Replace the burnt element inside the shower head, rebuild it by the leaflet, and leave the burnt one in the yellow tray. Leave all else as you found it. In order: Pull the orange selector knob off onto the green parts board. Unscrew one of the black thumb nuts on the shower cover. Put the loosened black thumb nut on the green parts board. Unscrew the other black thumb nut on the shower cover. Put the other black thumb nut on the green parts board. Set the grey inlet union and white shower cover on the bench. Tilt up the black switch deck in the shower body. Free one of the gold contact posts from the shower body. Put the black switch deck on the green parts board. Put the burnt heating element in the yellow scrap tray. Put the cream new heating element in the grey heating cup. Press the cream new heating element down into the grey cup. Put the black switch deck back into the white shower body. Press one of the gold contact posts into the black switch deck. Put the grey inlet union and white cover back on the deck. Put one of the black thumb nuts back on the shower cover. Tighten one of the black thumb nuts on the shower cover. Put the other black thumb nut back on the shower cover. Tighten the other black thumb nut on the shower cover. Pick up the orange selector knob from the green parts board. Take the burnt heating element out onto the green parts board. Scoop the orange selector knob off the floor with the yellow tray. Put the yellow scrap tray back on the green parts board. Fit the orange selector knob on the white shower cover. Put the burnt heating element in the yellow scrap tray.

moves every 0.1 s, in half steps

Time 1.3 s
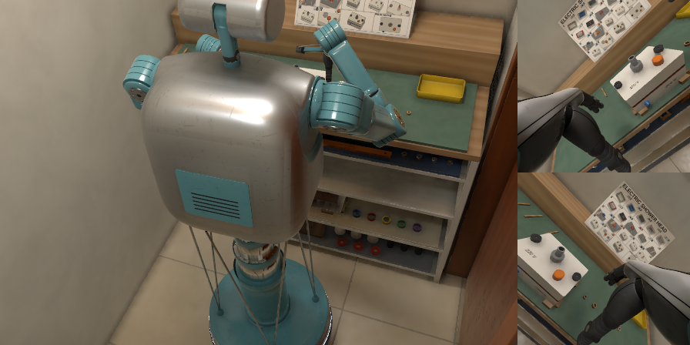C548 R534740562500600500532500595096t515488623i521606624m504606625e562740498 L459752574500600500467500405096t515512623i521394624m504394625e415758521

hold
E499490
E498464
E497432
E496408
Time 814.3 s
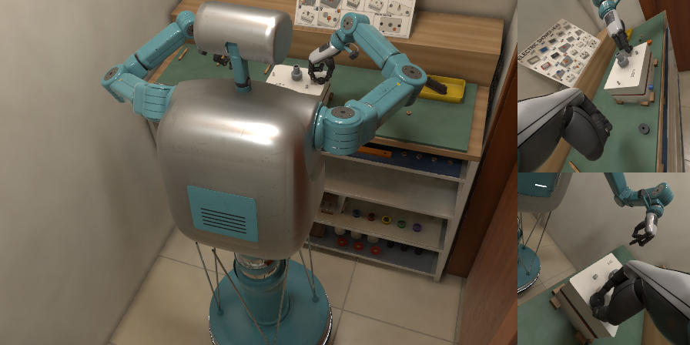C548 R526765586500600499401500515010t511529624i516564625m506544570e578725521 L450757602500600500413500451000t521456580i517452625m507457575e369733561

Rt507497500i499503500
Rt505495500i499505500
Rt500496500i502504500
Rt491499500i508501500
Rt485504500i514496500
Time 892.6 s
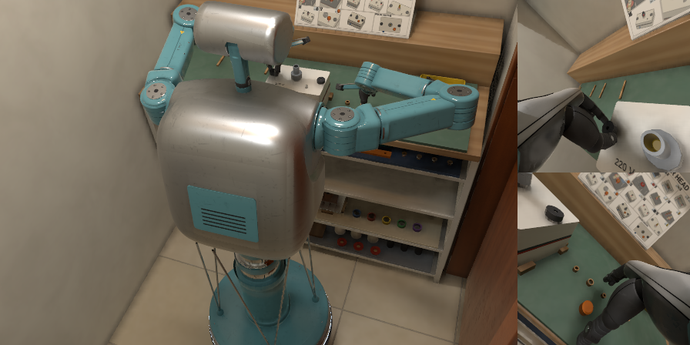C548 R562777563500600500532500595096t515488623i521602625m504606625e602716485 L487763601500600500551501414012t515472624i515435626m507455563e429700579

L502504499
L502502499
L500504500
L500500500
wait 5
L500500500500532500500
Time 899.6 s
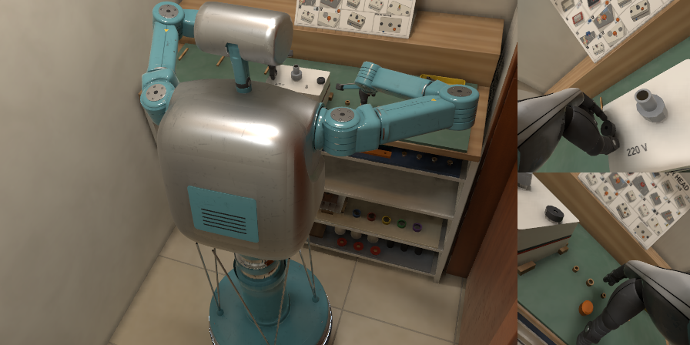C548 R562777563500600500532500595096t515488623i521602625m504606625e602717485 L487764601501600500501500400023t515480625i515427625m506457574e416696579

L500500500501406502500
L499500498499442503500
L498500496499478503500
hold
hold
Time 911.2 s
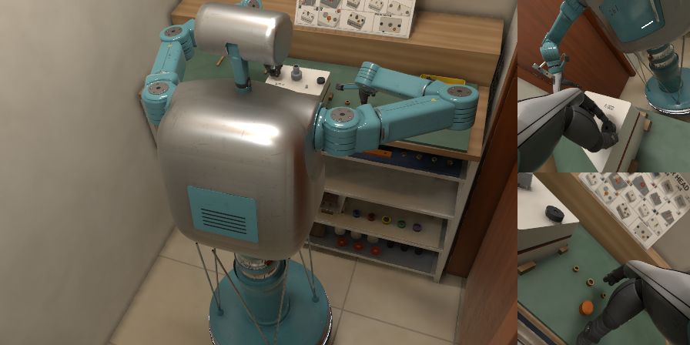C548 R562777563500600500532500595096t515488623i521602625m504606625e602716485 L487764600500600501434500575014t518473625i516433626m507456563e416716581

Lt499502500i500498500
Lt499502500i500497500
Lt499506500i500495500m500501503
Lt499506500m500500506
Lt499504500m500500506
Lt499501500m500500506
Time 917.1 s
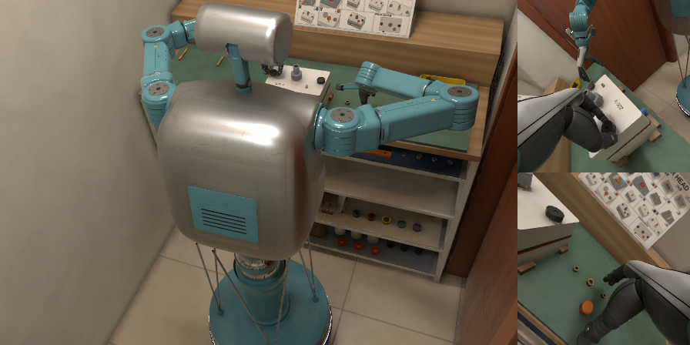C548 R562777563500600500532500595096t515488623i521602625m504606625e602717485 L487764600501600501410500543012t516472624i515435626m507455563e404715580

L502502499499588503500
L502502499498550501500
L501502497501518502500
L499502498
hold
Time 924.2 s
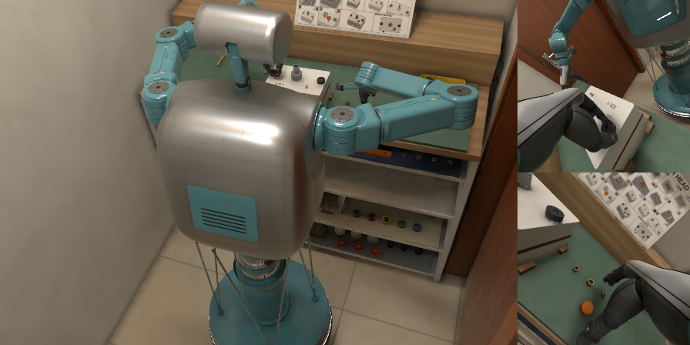C548 R562777563500600500532500595096t515488623i521602625m504606625e602716485 L487765600501600499429501571012t516472624i515435625m506455562e412717580

L501498497502532499500
hold
L500500500501500502500
hold
Lt499490497i501511497
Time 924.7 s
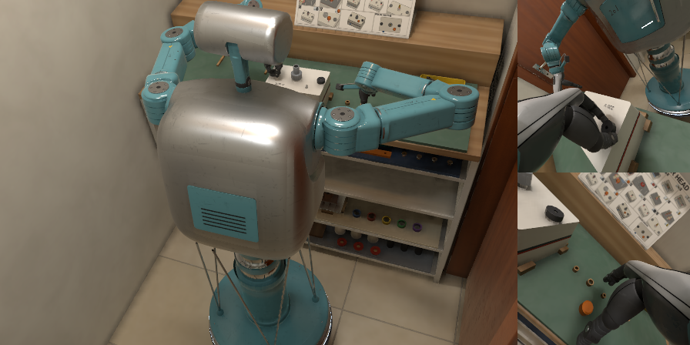C548 R562777563500600500532500595096t515488623i521602625m504606625e602716485 L487765600501600500435501576012t516472624i515435625m506455562e416717580

Lt500494499i501506499
Lt500499500i500501500
Lt500501500i500499500
Lt500501500i500499500
Lt500502500i500498500
Lt500502500i500497500
Lt500506500i501494500m500501503
Lt499505500i500495500m500502507
Lt499503500m500501509
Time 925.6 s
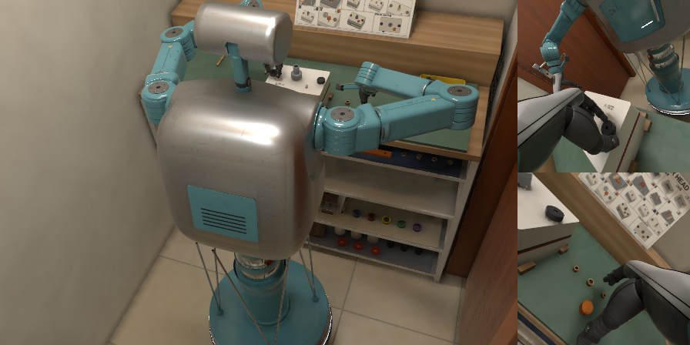C548 R562777563500600500532500595096t515488623i521602625m504606625e602716485 L487765600501600500434500575021t516478625i516429626m506456565e416717580

Lm500501507
L500500500500486500500m500500505
L500500500501448502500e443492500
L498500501500416500500
L497500499499402498500m500499501
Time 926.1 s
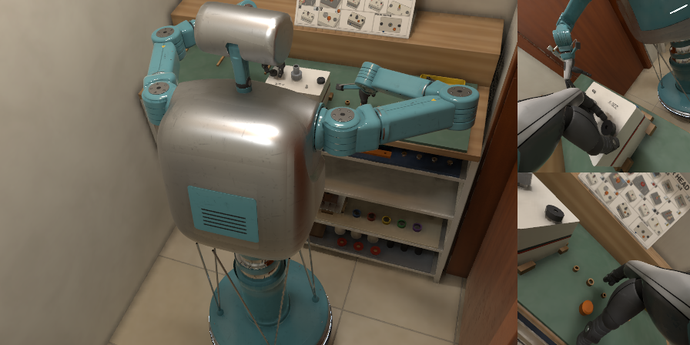C548 R562777563500600500532500595096t515488623i521602625m504606625e602717485 L487765600499600501414499551022t515479625i515427626m506457573e407716580

L499498498499402498500e423472487
L502498499499406498500
L502498499501412497500m500500501
L500500500499416498500
L500498500499416498500
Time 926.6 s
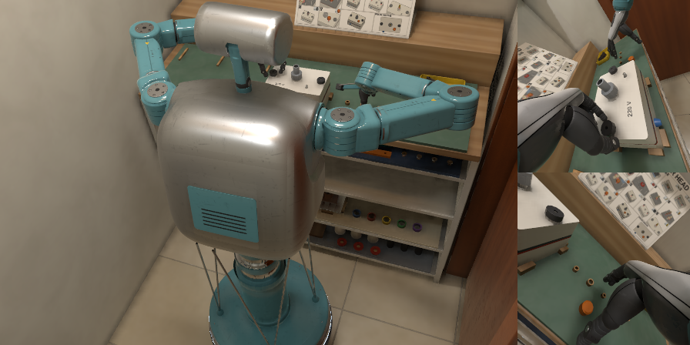C548 R562777563500600500532500595096t515488623i521602625m504606625e602717485 L487765600500600500404500472022t515479625i515427626m506457574e394708578

L501498502499412498500e510494502
L503498501500406500500
L501500502500400500500
L501500502502398499500
L501500502502398499500e580498511
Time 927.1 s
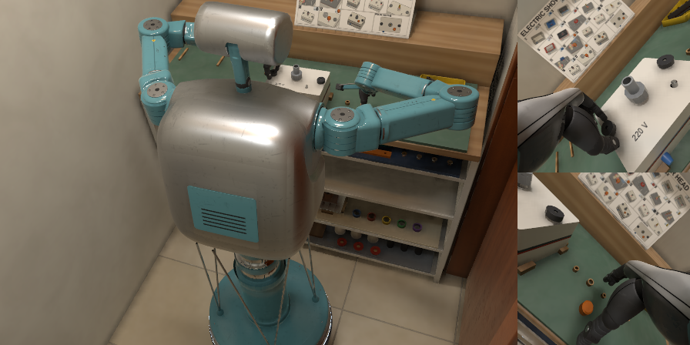C548 R562777563500600500532500595096t515488623i521602625m504606625e602716485 L487765601500600500456500410022t515479625i515427626m506457574e402707580

L501500502500398500500
L501500502500398500500
L502502499499398503500e597498499
L501500497499420503500e579482494
L499498498501458502500
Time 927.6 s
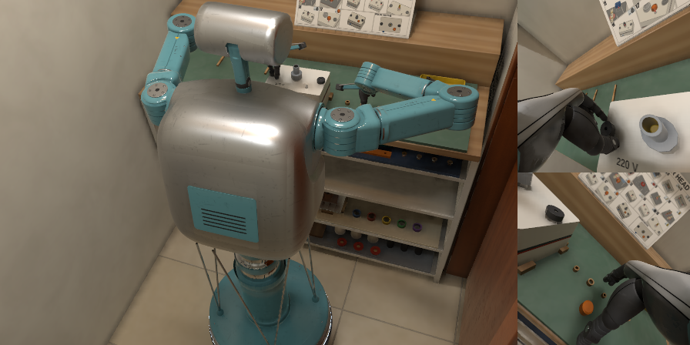C548 R562777563500600500532500595096t515488623i521602625m504606625e602717485 L487765601501600500539500408022t515479625i515427626m506457574e424706580

hold
hold
hold
hold
hold
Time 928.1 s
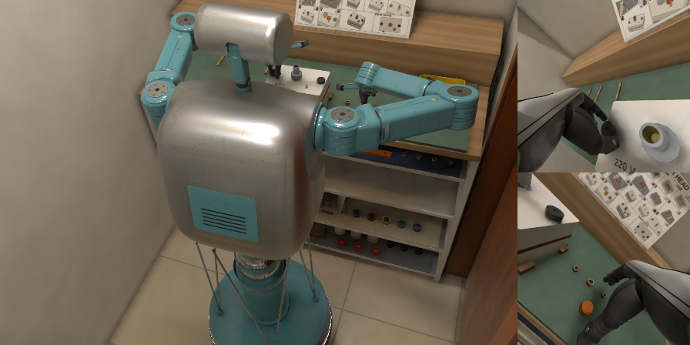C548 R562777563500600500532500595096t515488623i521602625m504606625e602716485 L487764601500600501544501410022t515479625i515427626m506457574e426706580

Lt500494500i500506500
hold
Lt500494500i500506500
Lt500495500i500506500
Lt500499500i500506500
Lt500498499i500503499
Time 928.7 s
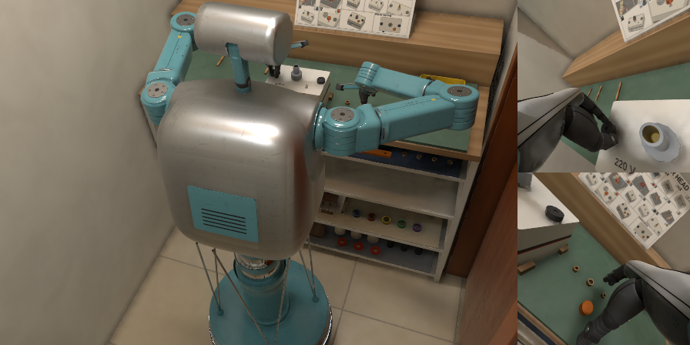C548 R562777563500600500532500595096t515488623i521602625m504606625e602716485 L487764601500600501544501410014t515474625i515434626m506457574e426706580

Lt500493498i501506498m500500499
Lt501488497i502510497m500500497
Lt501487497i502512497
Lm500500497
Lm500500497
Lm500500497
Lm500500497
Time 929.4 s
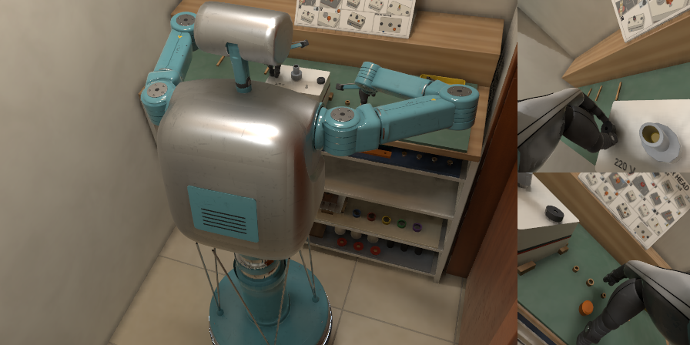C548 R562777563500600500532500595096t515488623i521602625m504606625e602716485 L487764601500600501544501410012t516472624i516435626m506456569e426706580

Lt501490497i501510497m500500497
Lt500493498i500506498m500500497
L500500500500506500500t500495499i500505499m500500497
L500500500500540500500m500499498
L500500500500576500500e435486504
L498500501500596500500
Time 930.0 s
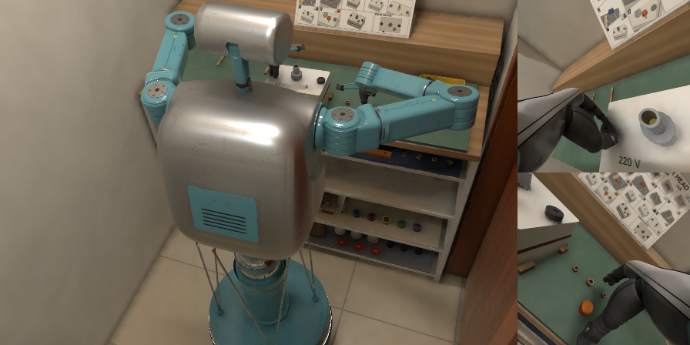C548 R562777563500600500532500595096t515488623i521602625m504606625e602716485 L487764601500600501518501402013t516473624i515435626m507456565e419705580

L500500500500600500500t500493498i501507498m500500501
L500500500500600500500t499491498i501508498m499500500e411498493
L500500500500602500500t499490498i501509498m500500499
L500500500500602500500t499489497i501510497
L500500500500600500500t499488497i502511497m500499498e448498489
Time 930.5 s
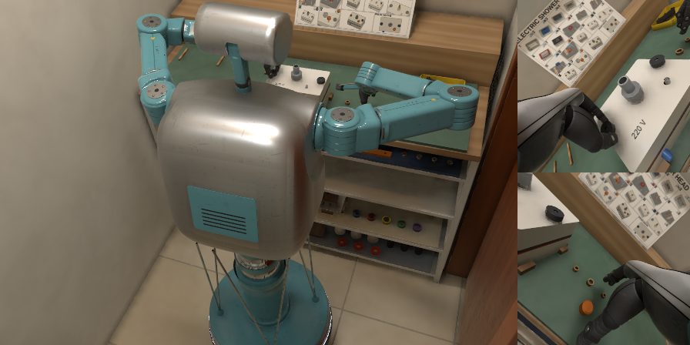C548 R562777563500600500532500595096t515488623i521602625m504606625e602716485 L487765600499600501434500424012t516472624i515435626m506455564e399704579

L498500501499592498500i502512496e467490491
L499500503499586498500
L499500503499582498500
L501500502500580500500e511548506
L502500504500582500500e526562508
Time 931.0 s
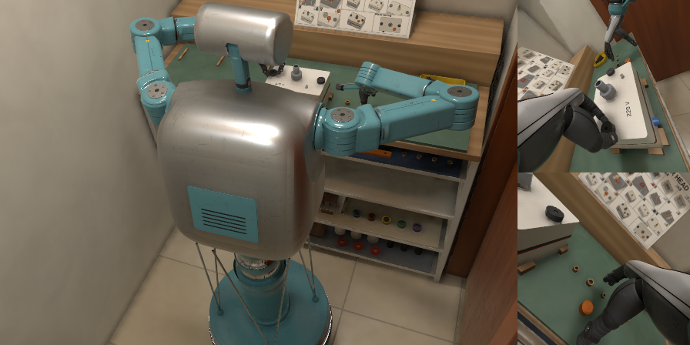C548 R562777563500600500532500595096t515488623i521602625m504606625e602716485 L487765600500600501400500491012t516472624i515436625m506455563e395708578

L500500504498590501500
L500502504498596501500
L502502504500600500500
L501500502499594498500
L501500502497562499500
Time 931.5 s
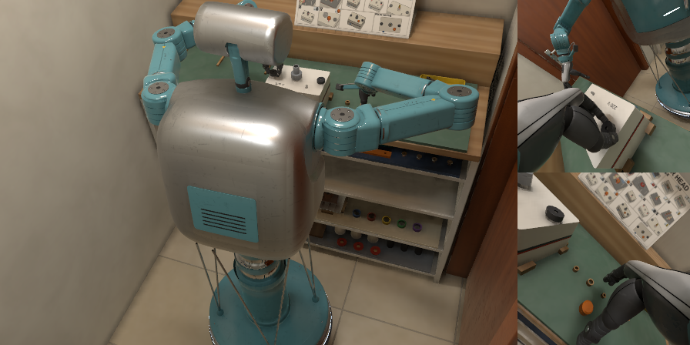C548 R562777563500600500532500595096t515488623i521602625m504606625e602716485 L487765600501600501426500568012t518472624i515436625m506455563e412717580

hold
Lt497488497i502511497
hold
L504500503500500500500
hold
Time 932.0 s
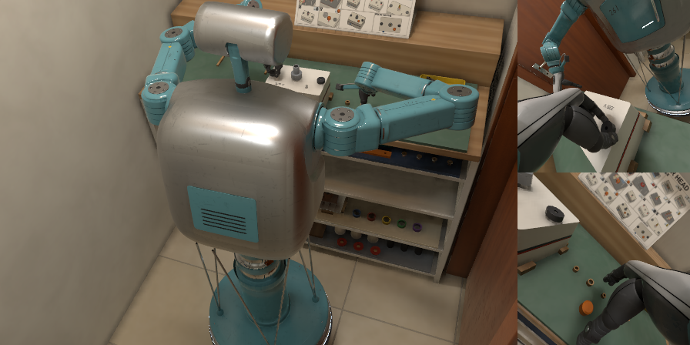C548 R562777563500600500532500595096t515488623i521602625m504606625e602716485 L487765600501600500434500575012t517472624i516435625m506455563e416717581

L503500501
L500500500
hold
hold
hold
L500500500
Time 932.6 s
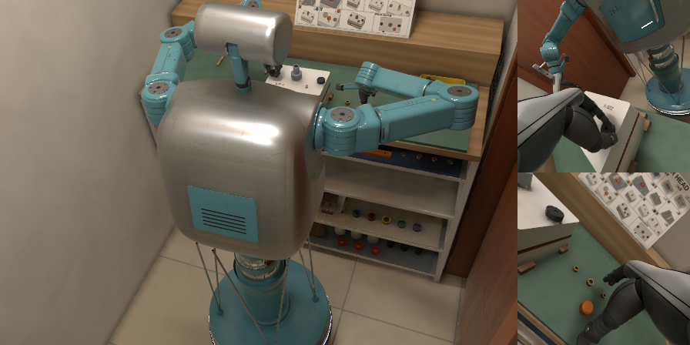C548 R562777563500600500532500595096t515488623i521602625m504606625e602716485 L486765600501600500434500575012t516472624i516435625m506455563e416717581

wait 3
Lt499492498i501508498
Lt500498500i500502500
Lt500501500i500499500
Lt500501500i500499500
Lt500502500i500498500
Lt500502500i500498500
Lt500506500i500494500m500501502
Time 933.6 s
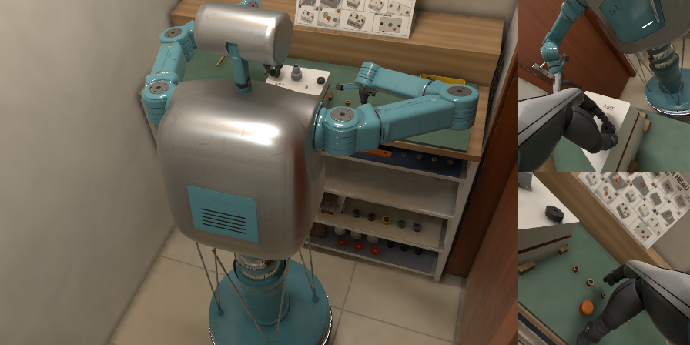C548 R562777563500600500532500595096t515488623i521602625m504606625e602716485 L486765600501600500434500575016t516474624i516433625m506455563e416717581

Li500495500m500502506
Lm500502507
Lt499501500i499499500m500501507
L500500500500492500500i499499500m500500506
L503500501501456502500
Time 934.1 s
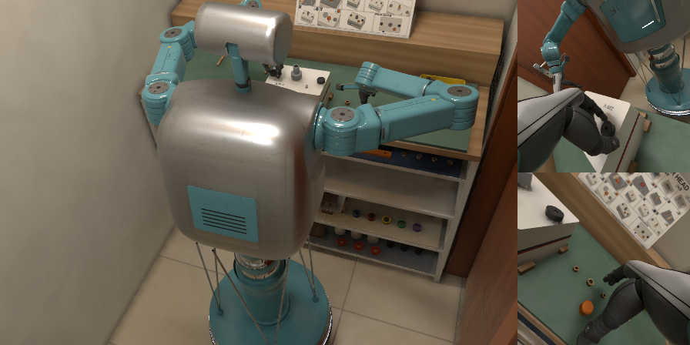C548 R562777563500600500532500595096t515488623i521602625m504606625e602716485 L487765600501600500433500574022t515479624i515428625m506457571e415717581

L504500503501420502500
L503500501500402500500e412488491
L500500500499402498500m500500501
L501500497500406496500
L501500497501412497500e456466490
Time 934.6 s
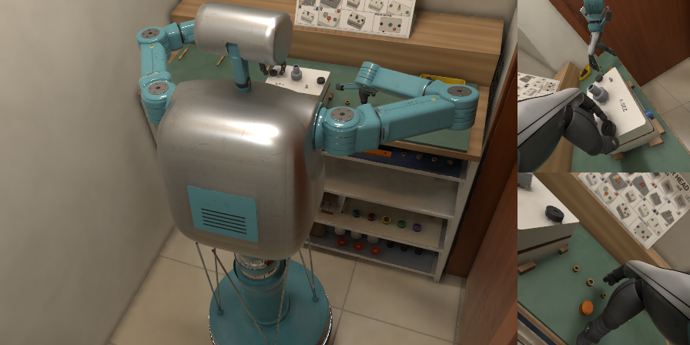C548 R562777563500600500532500595096t515488623i521602625m504606625e602716485 L487765600499600501400499505022t515479625i515427625m506457574e397714578

L501500497499416498500
L500500500499416498500e490484498
L500500500499414498500
L501498502499408498500
L503498501500402500500
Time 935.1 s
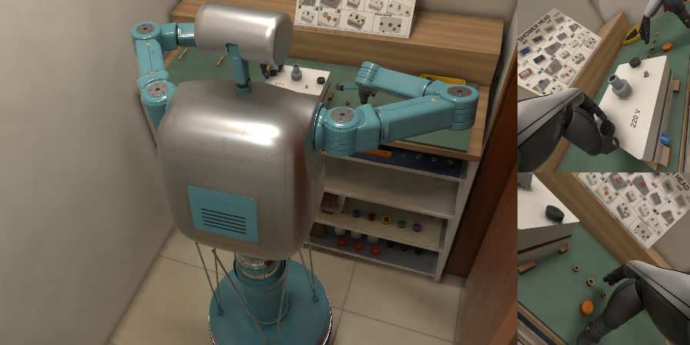C548 R562777563500600500532500595096t515488623i521602625m504606625e602717485 L487765600500600500425500434022t515479625i515427625m506457574e396710578

L503498501500398500500
L501498502502398499500e578498512
L500500500502398499500
L502502499500398500500
L502502499498398501500e598496498
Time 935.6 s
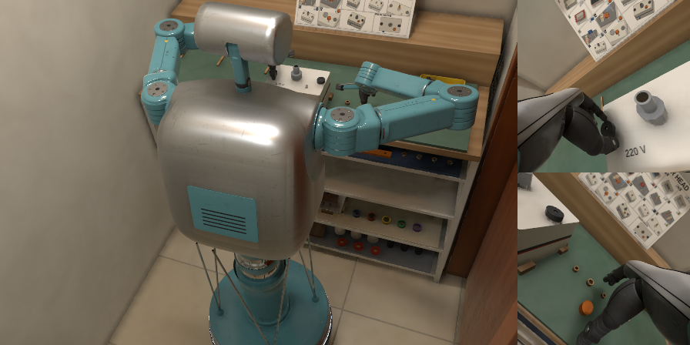C548 R562777563500600500532500595096t515488623i521602625m504606625e602716485 L487765601501600501505501400022t515479625i515427625m506457574e415711581

L502502499499414503500e585472493
L499498498501450502500
hold
hold
hold
